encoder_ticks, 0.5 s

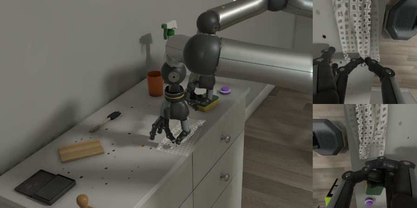R joints 100 5 -104 75 -78 11 157, 582 10 61, 5 1 -100, 100 6 5, 0, tips 0 22 106, 23 11 108, 0 17 147, -23 11 108. L joints 106 33 -116 92 -72 13 147, 574 207 40, 0 0 -100, -100 3 0, 0, tips 0 8 146, 23 -77 145, 0 -9 148, -23 -77 145. Torso joints 720. Camera -35 1238 776, 49 -75 -45, -85 -52 -5
3191,2104,866,2900,1155,2172,3829,0,0,22,106,23,11,108,0,17,147,-23,11,108,3254,2420,731,3093,1227,2191,3718,0,0,8,146,23,-77,145,0,-9,148,-23,-77,145,720

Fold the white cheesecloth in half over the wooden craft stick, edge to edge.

3206,2067,835,2835,1148,2238,3818,0,0,23,106,23,11,108,0,14,146,-23,10,109,3255,2421,732,3093,1226,2192,3717,0,0,-2,141,23,-77,145,0,6,141,-23,-77,145,720
